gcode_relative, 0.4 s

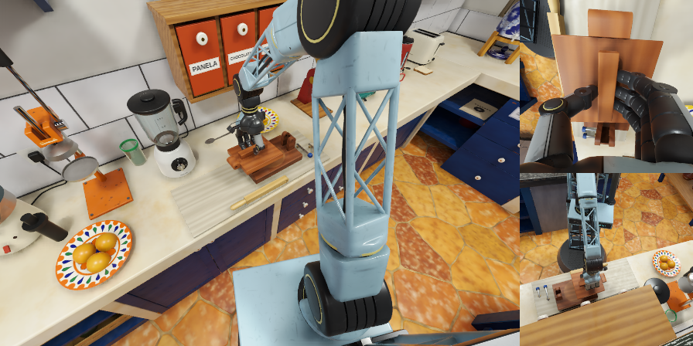R 658 91 155, -7 -2 -100, 92 39 -7, 24, tips 0 -24 175, 30 23 177, 0 23 177, -30 23 178. Camera 15 189 796, 61 -12 -78, -20 -98 0

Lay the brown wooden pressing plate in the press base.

G91 G1 X22.6 Y-58.0 Z-6.7 A-0.1 B0.8 C0.0 S9.5
